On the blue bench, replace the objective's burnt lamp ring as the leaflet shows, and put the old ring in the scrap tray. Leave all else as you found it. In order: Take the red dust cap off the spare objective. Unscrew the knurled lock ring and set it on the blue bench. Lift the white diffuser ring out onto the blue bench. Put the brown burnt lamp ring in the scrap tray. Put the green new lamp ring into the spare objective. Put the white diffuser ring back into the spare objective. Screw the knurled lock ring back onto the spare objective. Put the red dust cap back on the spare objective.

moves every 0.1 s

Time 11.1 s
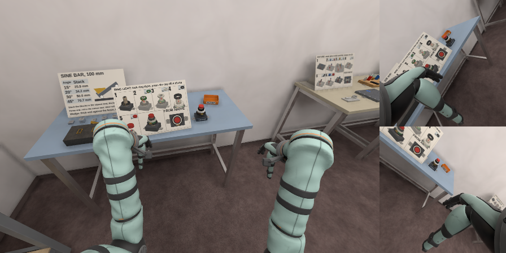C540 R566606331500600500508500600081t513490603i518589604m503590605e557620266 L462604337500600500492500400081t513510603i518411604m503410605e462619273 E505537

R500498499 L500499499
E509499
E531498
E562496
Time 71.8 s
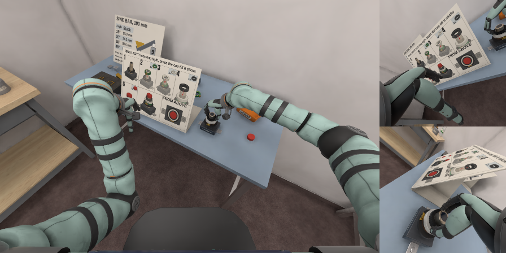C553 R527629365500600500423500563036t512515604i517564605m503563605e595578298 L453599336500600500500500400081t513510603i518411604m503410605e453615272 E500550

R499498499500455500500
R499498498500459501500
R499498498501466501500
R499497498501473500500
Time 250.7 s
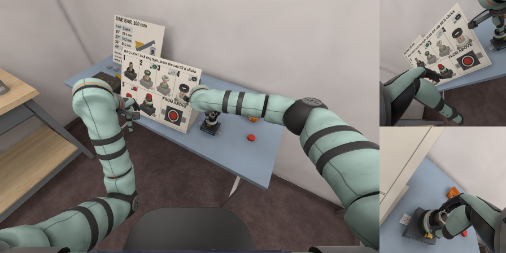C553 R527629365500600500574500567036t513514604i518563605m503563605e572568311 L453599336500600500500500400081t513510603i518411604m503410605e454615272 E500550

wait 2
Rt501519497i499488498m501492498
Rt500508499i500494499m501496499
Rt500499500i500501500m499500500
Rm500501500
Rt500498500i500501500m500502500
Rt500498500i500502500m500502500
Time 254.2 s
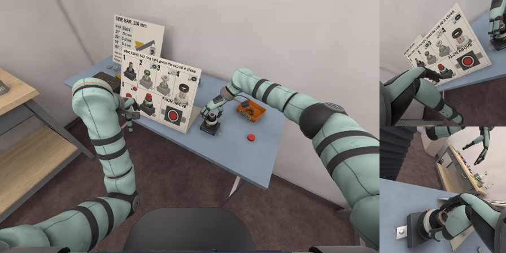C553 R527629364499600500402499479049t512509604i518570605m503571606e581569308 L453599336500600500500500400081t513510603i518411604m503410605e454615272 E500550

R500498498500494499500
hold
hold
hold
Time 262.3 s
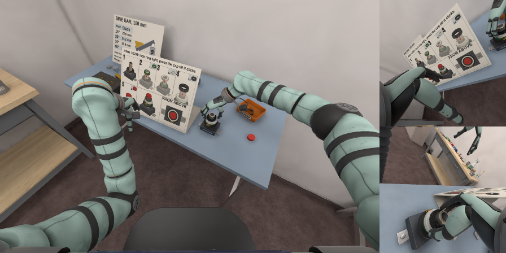C553 R526628364500600500400500496049t513508604i518570605m503570606e586569307 L453599336500600500500500400081t513510603i518411604m503410605e454615273 E500550

R499498499500479500500
R499498499500486500500
R500498498500493499500
hold
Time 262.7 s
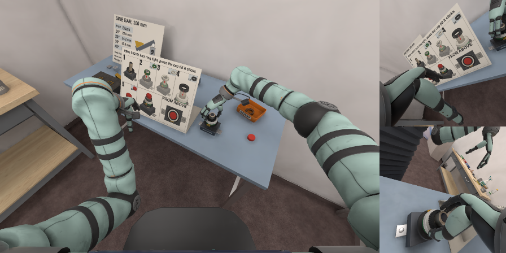C553 R527628364499600500404499473049t513508604i518570605m503570606e578569309 L453599336500600500500500400081t513510603i518411604m503410605e454615272 E500550

hold
Rt500502500i500499500m500499500
R500499499t500506500i500495500m500495500
hold
Rt500505500i500495500m500494500
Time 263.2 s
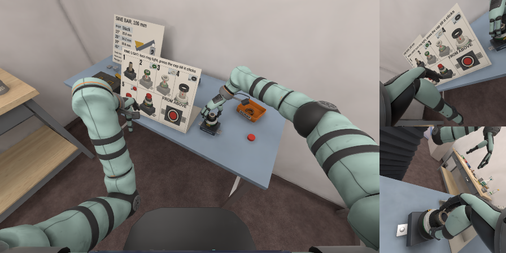C553 R527628364500600500404500473042t513512605i518567605m503567606e578569309 L453599336500600500500500400081t513510603i518411604m503410605e454615273 E500550

Rt500499500i500495500m500494500
Ri500495500m500494500
Rt500502500i500499500m500499500
Rt500512499i499495499m500498499
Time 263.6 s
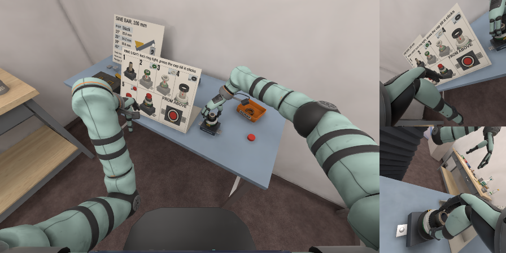C553 R526628364500600500404500473040t513511605i518564606m503563606e578569309 L453599336500600500500500400081t513510603i518411604m503410605e454615273 E500550

Rt501520497i499491498m501496498
Rt502522495i499488497m501494497
Rm501493498
Rt502521495i500486497m500491498
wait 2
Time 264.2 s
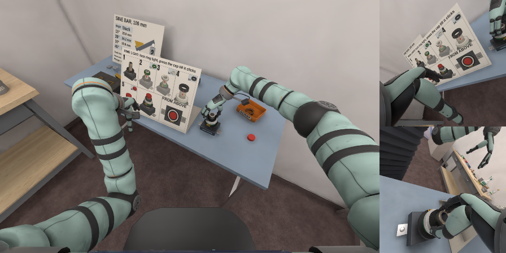C553 R527628364500600500404500473036t513514604i518563605m503563605e578569309 L453599336500600500500500400081t513510603i518411604m503410605e454615272 E500550

hold
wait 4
R499497498500507500500
R499497498500515500500
R500498498500523500500e524496493
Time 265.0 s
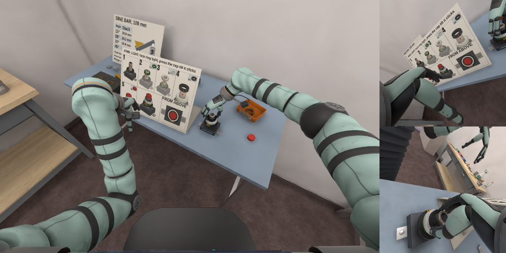C553 R526628364500600500401500489036t513514604i518563605m503562605e582569307 L453599336500600500500500400081t513510603i518411604m503410605e454615272 E500550

R500498498500531500500
R500498498501538500500
R500498498501542500500
R500498499500543500500
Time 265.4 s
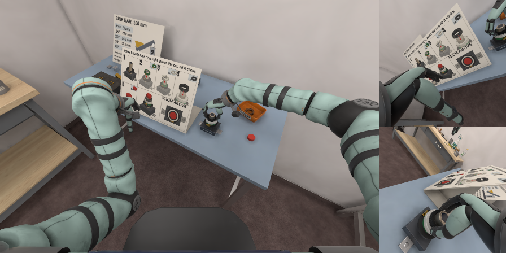C553 R526628364501600500411501546036t512514604i518563605m503563606e594564304 L453599336500600500500500400081t513510603i518411604m503410605e454615273 E500550

R500498498500541500500
R500498497500542500500e502494500
R500498498500545500500
R500498499501548500500t505521495i499486497
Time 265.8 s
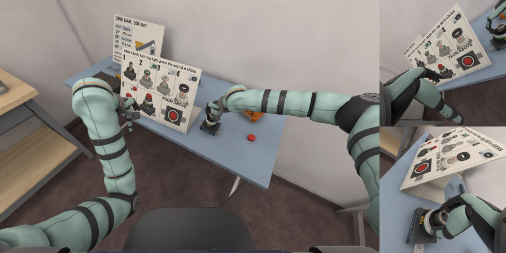C553 R526629364501600499451501587036t511514604i518563605m503563606e596560304 L453599336500600500500500400081t513510603i518411604m503410605e454615272 E500550

R500498498501548500500
R500498498501547500500
R500498499501546499500
R500498499500543499500e467505511
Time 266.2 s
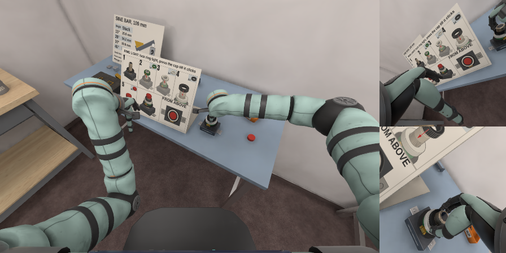C553 R527629364499600500528500596036t514515604i518564605m503563606e587565307 L453599336500600500500500400081t513510603i518411604m503410605e454615272 E500550

R500498499500540499500
R499498498500535498500
R499498498500529498500
R499498498500521499500
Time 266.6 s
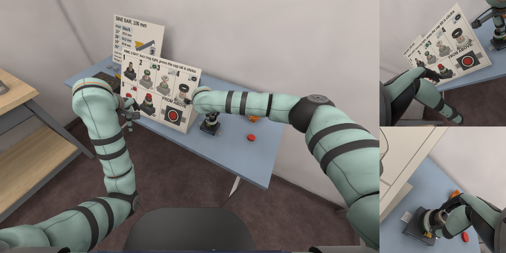C553 R527629364500600500567500574036t514515604i518564605m503563606e574566310 L453599336500600500500500400081t513510603i518411604m503410605e454615272 E500550

R500498498500513499500
R500498498500507499500
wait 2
Rt500513498i499490499m500494499
Rt500503500i500498500m500499500
Rt500499500i500501500m500501500
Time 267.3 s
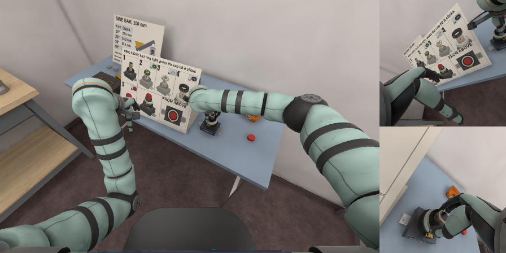C553 R527629364501600500576499565039t514514605i518565606m503564606e571566311 L453599336500600500500500400081t513510603i518411604m503410605e454615272 E500550

Rt500499500i500501500m500501500
Rt500498500i500502500m500502500
Rt500498500i500502500m500502500
Rt500494500i500505500m500506500
Rt499496500
Ri500502500m501503499
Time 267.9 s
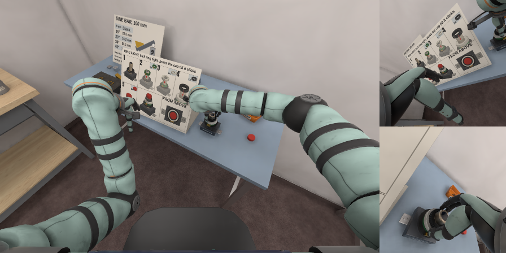C553 R527629364501600500576499565049t514509605i518571606m503570606e571566311 L453599336500600500500500400081t513510603i518411604m503410605e454615273 E500550

hold
hold
hold
R500498499500492500500
R500499499500482500500
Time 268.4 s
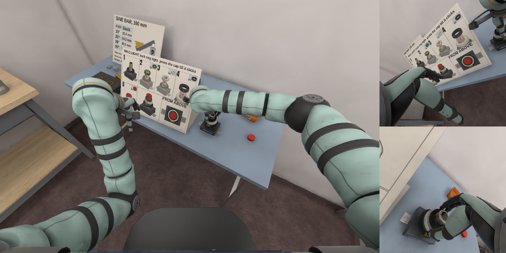C553 R527629364501600500573499569049t513508605i518571606m504570605e572566311 L453599336500600500500500400081t513510603i518411604m503410605e454615273 E500550

R501499499500471501500
R501498499500462501500
R500498499500455500500e535494491
R500499498500450500500
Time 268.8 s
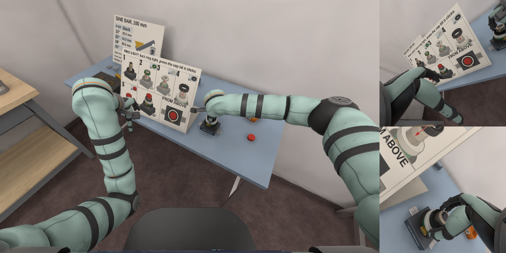C553 R526629365501600500526500597049t513508605i518571606m504570605e585565308 L453599336500600500500500400081t513510603i518411604m503410605e454615273 E500550

R500498498500449501500
R500498499500449501500
R501498499499452501500
R501498499499455501500
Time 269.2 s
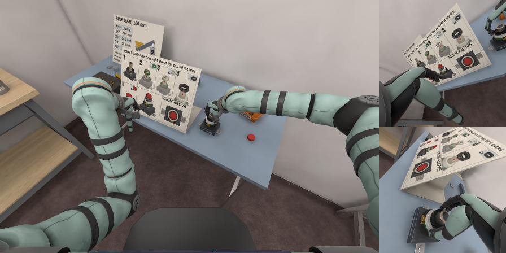C553 R526629364501600500452501588049t513508605i518571606m504570605e596561304 L453599336500600500500500400081t513510603i518411604m503410605e454615273 E500550

R500497501500458501500
R499497502500460501500e496511499
R499497501500459501500
R500498499500458501500
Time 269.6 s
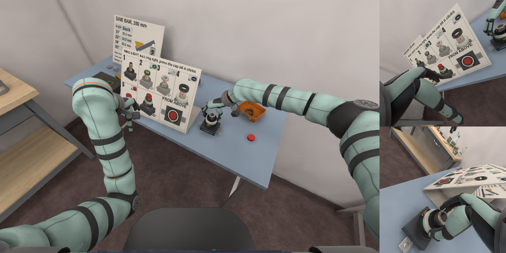C553 R526628365501600500406501534049t513508605i518571606m504570605e594564304 L453599336500600500500500400081t513510603i518411604m503410605e454615273 E500550

R499499498500459501500
R499499498500464501500
R499498498500471500500
R499498498500478500500
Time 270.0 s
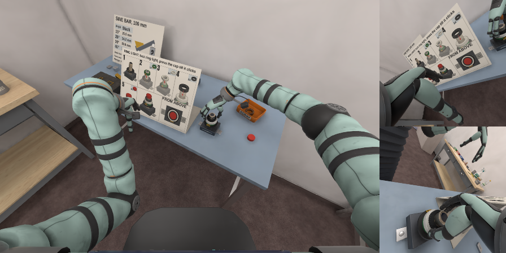C553 R526629364499600500401499484049t513508605i518571606m504570605e583570307 L453599336500600500500500400081t513510603i518411604m503410605e454615272 E500550

R499498499500485499500
R499498499500493499500
hold
hold
Rt500501500
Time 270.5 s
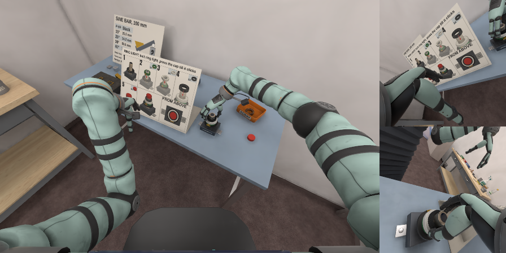C553 R526628364499600500403499474049t513508605i518571606m504570605e578570309 L453599336500600500500500400081t513510603i518411604m503410605e454615272 E500550

Rt500506500i499496500m500495500
hold
Ri500496500m500495500
R500498498t499499500i500495500m500495500
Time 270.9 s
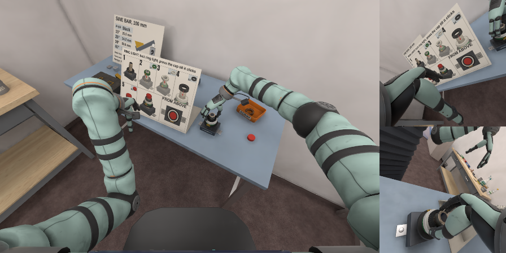C553 R526629364500600500403499474042t513512605i518567606m504566605e578570309 L453599336500600500500500400081t513510603i518411604m503410605e454615272 E500550

Ri500495500m500495500
Ri500494500m500495500
Rt500501500i500498500m499500500
Rt501510499i500494499m500498499
Rt501519497i500490497m500496498
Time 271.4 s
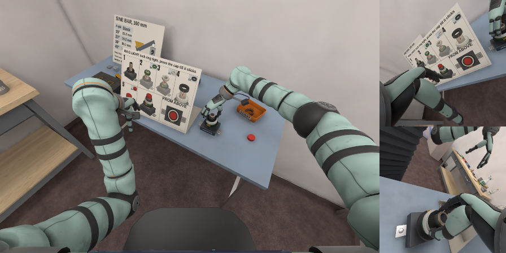C553 R526628364500600500403500474039t513511605i518563606m503563605e578570309 L453599336500600500500500400081t513510603i518411604m503410605e454615273 E500550

Rt501520496i500489497m500494498
Rt501517497
Rt501518497i499487498m500493499
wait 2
R500498499501501500500
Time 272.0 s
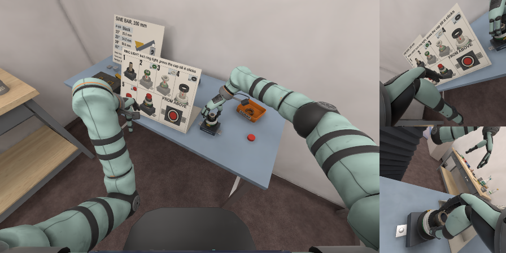C553 R526628364499600500403500474037t513513604i518562606m503562605e578570309 L453599336500600500500500400081t513510603i518411604m503410605e454615272 E500550

R500499499500506500500
R500499499500512500500
R500499499500518500500
R500499499500523500500t501520496i499487497
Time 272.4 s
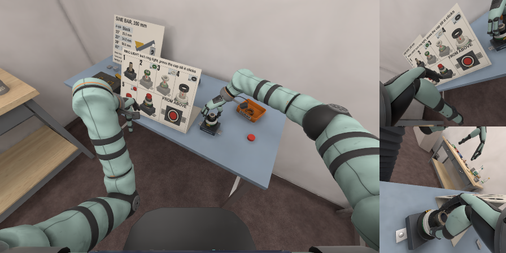C553 R526629364500600500400500496037t512513604i518562606m503561605e584570307 L453599336500600500500500400081t513510603i518411604m503410605e454615273 E500550

R500499499500527500500t502522495i499486496m501493498e524493493
R501499499500530500500t502525494i499484495m501492497
R501499499500531500500t503526494
R501499499500532500500t503525494i500483496
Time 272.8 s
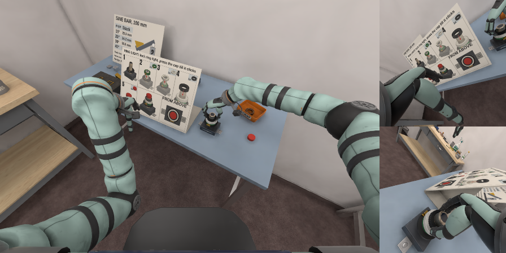C553 R526628364500600500409500541036t512513604i517562605m504562605e594565304 L453599336500600500500500400081t513510603i518411604m503410605e454615273 E500550

R501499498500532500500
R500499498500532500500
R500499498500531500500
R500499498500531500500
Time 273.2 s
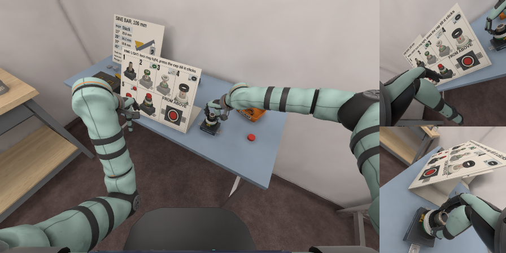C553 R526628364500600500438500579036t510514604i519562605m504563605e596558304 L453599336500600500500500400081t513510603i518411604m503410605e454615272 E500550

R500499498500532499500
R500498498501532499500t506524494m500490497
R500498498501531499500
R500498499500530500500
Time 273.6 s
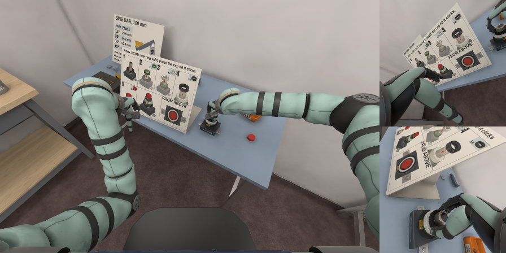C553 R526628364500600500481500598036t512514604i519563606m503563605e594561305 L453599336500600500500500400081t513510603i518411604m503410605e454615272 E500550

R499498499500530500500
R499498498500530499500
R499498499500529499500
R499498499500528499500
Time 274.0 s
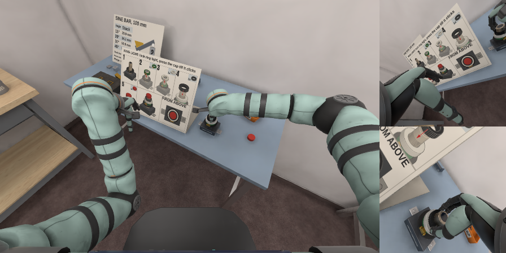C553 R527628365499600500526500597036t512514604i519563606m503562605e586564308 L453599336500600500500500400081t513510603i518411604m503410605e454615273 E500550

R499497498500527499500
R498498498500527499500
R498498498500527499500e473499507
R498498498500525499500
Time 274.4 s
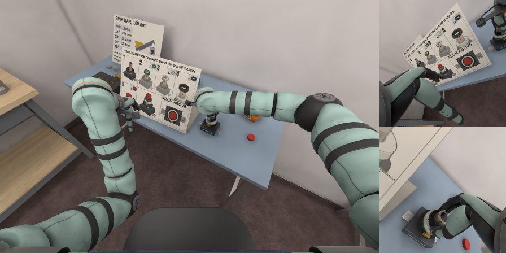C553 R527629365499600501562500578036t513514604i519563606m503562605e577565310 L453599336500600500500500400081t513510603i518411604m503410605e454615272 E500550

R498498498499521499500
R499498498499516499500i498481495m500491498
R498498499500509499500
hold
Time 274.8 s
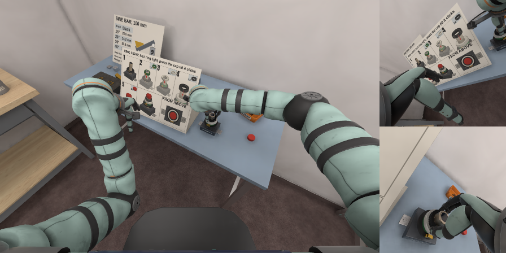C553 R527629365500600501576499565036t512514604i517563606m503562605e571565312 L453599336500600500500500400081t513510603i518411604m503410605e454615272 E500550

R499498498
hold
Rt503518496i500486497m501493498
Rt501506499i500495499m500498499
Rt499500500i500501500m500501500
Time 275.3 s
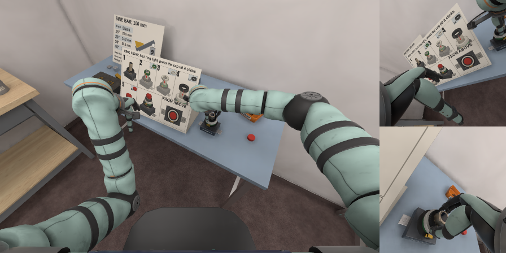C553 R527629365501600500576499565037t513514604i518563606m503562605e570565312 L453599336500600500500500400081t513510603i518411604m503410605e454615272 E500550

Rt499499500i500501500m500501500
Rt500498500i500501500m500502500
Rt500498500i500502500m500502500
Rt500495500i500505500m500505500
Ri500506500m501506500
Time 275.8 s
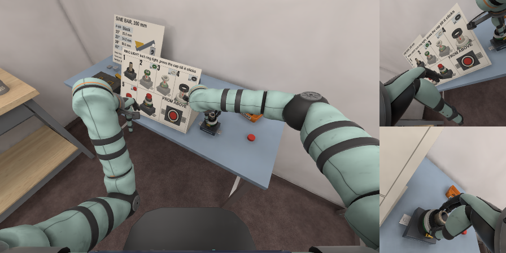C553 R527629365501600500576499565044t513511604i518567606m503566605e570565312 L453599336500600500500500400081t513510603i518411604m503410605e454615273 E500550

R500498499t500497500i500504500
Rt500499500i500501500m501502500
hold
Ri500499500
Rt500501500
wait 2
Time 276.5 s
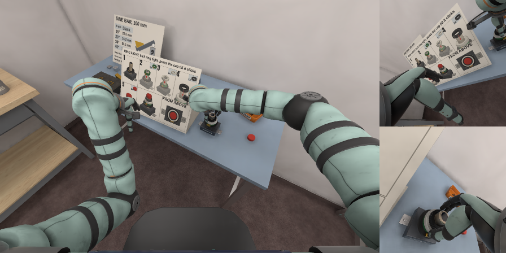C553 R527628365501600500576499565050t512508604i518571606m504571605e570565312 L453599336500600500500500400081t513510603i518411604m503410605e454615273 E500550

R500499499500492500500
R500499499500482500500
R500498498500471500500
R500498498500462501500
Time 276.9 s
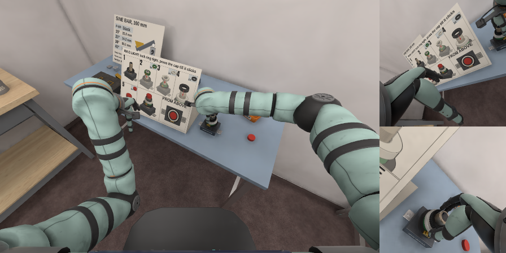C553 R526628365501600500550500586049t512509604i518570606m504571605e577565310 L453599336500600500500500400081t513510603i518411604m503410605e454615272 E500550

R501498499500455501500
R501499499500450500500e536493489
R500499499500448500500
R500498499500449501500
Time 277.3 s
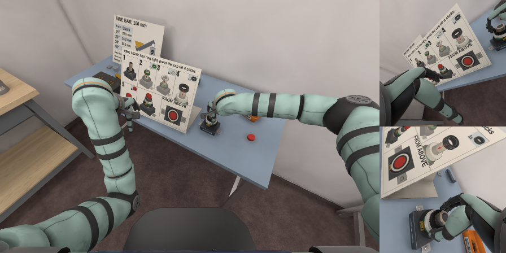C553 R526629364501600500477500597049t512509604i518570606m504571605e591562306 L453599336500600500500500400081t513510603i518411604m503410605e454615273 E500550

R501498498499452501500
R501499498499456501500
R500498500500458501500
R500497501500459501500e497512499
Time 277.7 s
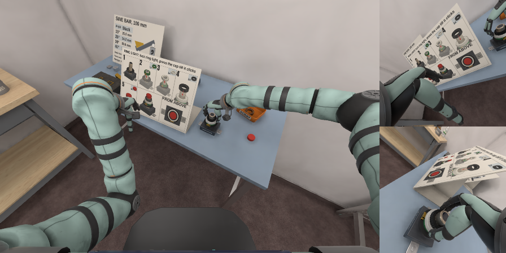C553 R526629364502600500421501562049t512509604i518570606m504571605e596558305 L453599336500600500500500400081t513510603i518411604m503410605e454615273 E500550

R500497500500459501500
R499498499500458501500
R499498498500459501500
R499498498500464501500
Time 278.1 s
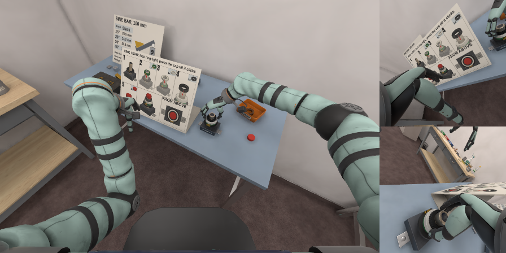C553 R526628364500600500400500504049t512509604i518570606m504571605e589568306 L453599336500600500500500400081t513510603i518411604m503410605e454615273 E500550

R499498499500470500500
R499499499500478500500
R500499499500486500500
R501498498500493499500
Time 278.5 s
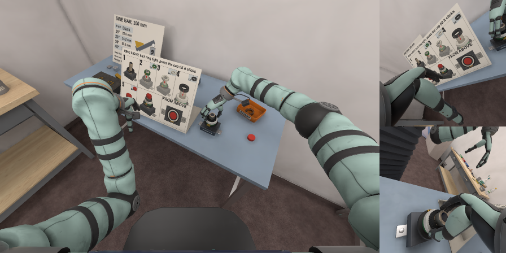C553 R527629364499600500403499475049t512509604i518570606m504571605e579570308 L453599336500600500500500400081t513510603i518411604m503410605e454615272 E500550

R500498498
hold
hold
Rt500504500i500497500m500497500
Rt500505500i500496500m500495500
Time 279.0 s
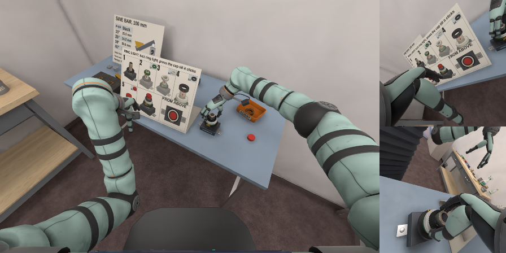C553 R527629364499600500403499474047t512510604i518569606m504569605e578569309 L453599336500600500500500400081t513510603i518411604m503410605e454615272 E500550

Rt500505500i500496500
Rt500504500i500495500m500495500
Rt500499500i500495500m500495500
Ri500494500m500495500
Rt501505499i500496499m500499499
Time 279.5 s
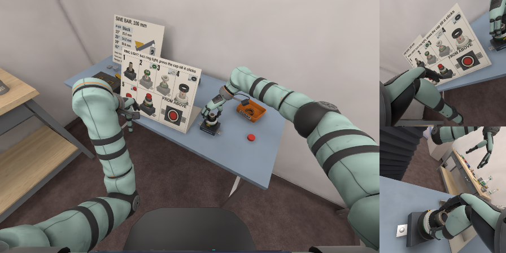C553 R526629364499600500403499474040t512511604i518564606m504564606e578569309 L453599336500600500500500400081t513510603i518411604m503410605e454615273 E500550

Rt501516498i500492498m500497499
Rt502526495i500487497m500494498
Rt502526494i499485497m500493498
Rt502525494i499484496m500491498
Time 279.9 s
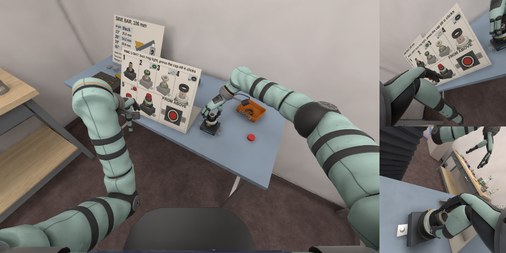C553 R526629364499600500403499474036t513515604i518563605m503564605e578569309 L453599336500600500500500400081t513510603i518411604m503410605e454615272 E500550

Ri499483496m500490498
hold
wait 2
R500498499500505500500
R499498499500510500500
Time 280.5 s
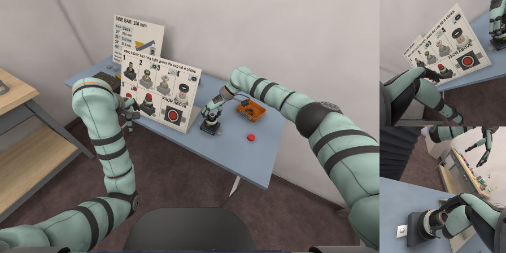C553 R527629364500600500402500479036t513514605i518563605m503563605e580569308 L453599336500600500500500400081t513510603i518411604m503410605e454615273 E500550

R500498499500514500500
R500498499500517500500
R500498499500518500500
R500498499501518500500
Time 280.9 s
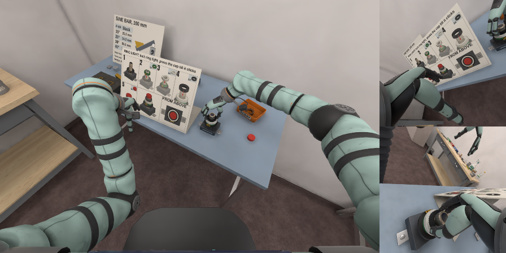C553 R526629364500600500400500505036t513514605i518563605m503563605e587569306 L453599336500600500500500400081t513510603i518411604m503410605e454615273 E500550

R500499499501519501500e515493496
R500499499500519501500
R500499499500518500500
R500499499500518500500
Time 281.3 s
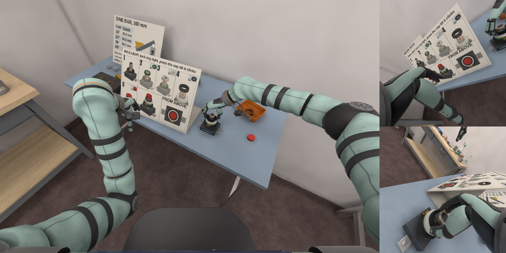C553 R526629364500600501406500533036t512514605i518563605m503563605e593566305 L453599336500600500500500400081t513510603i518411604m503410605e454615273 E500550

R500499499500518500500
R500498499500518500500
R500498499500518500500
R500498499500518500500
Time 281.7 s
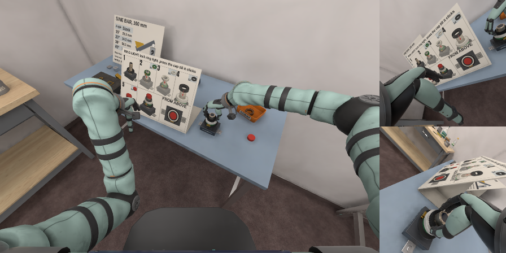C553 R526629364500600501418500558036t512514605i519563605m503563605e596561304 L453599336500600500500500400081t513510603i518411604m503410605e454615273 E500550

R500498499500518500500
R500498499500518500500
R500498499500518500500
R501498500500518500500
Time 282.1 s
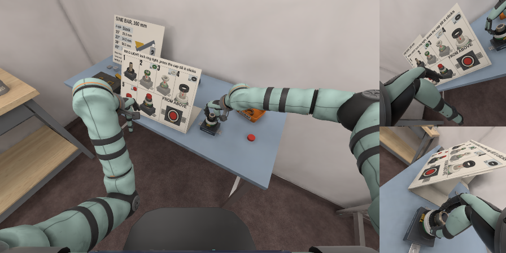C553 R526629365500600501437500578036t512514605i519563605m503563605e596558305 L453599336500600500500500400081t513510603i518411604m503410605e454615273 E500550

R501498500500519500500
R500498499500519500500
R500498499500518500500
R501498499500518501500
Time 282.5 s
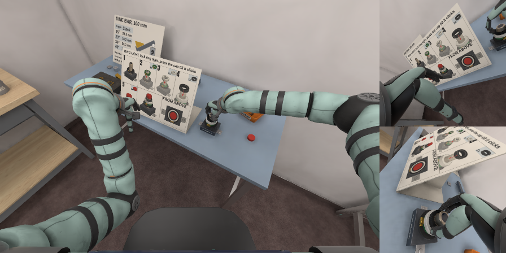C553 R526629365500600500461500592036t511514605i519563605m503563605e595560305 L453599336500600500500500400081t513510603i518411604m503410605e454615273 E500550

R501498499500519500500t504525493i498484496m501491497
R501498499500519500500
R501498499500519500500
R501498499501517500500
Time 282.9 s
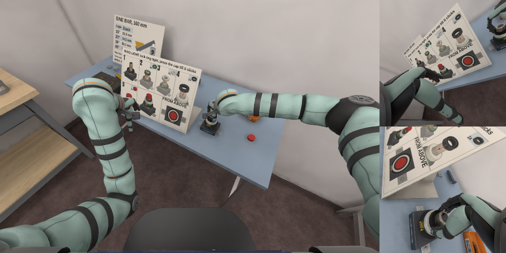C553 R527629365500600500485500599036t511514604i519563605m504563605e593562306 L453599336500600500500500400081t513510603i518411604m503410605e454615272 E500550

R501498499501513500500t506525493
R501498499500509500500
R500498499500500500500
hold
